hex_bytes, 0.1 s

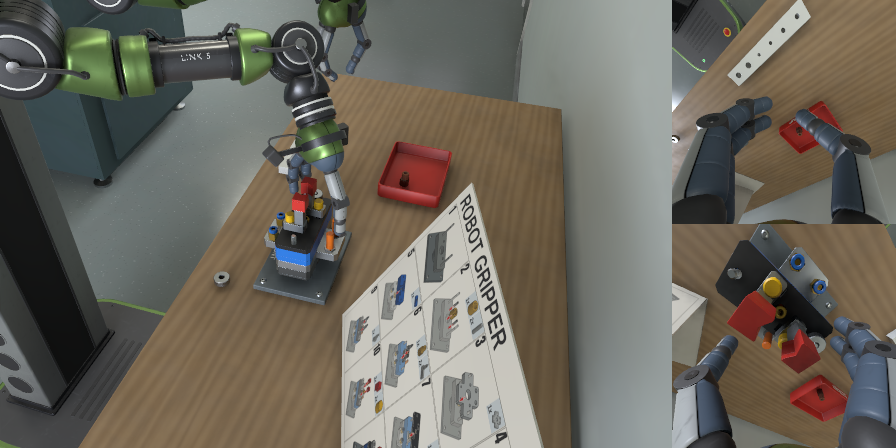R -10 579 702, 0 100 0, -53 0 85, 106, tips 0 -62 146, 12 62 148, -12 60 147. L 23 496 1004, 0 100 0, 87 0 49, 26, tips 0 22 145, 12 -21 147, -12 -21 146. Base. Camera 692, 2 66 75, 100 -3 0

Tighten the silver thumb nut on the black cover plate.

7D48208047FE80F72D3B18008348088007C58068007C78027FC806804800800800CB1800800800800800800800800800800800800
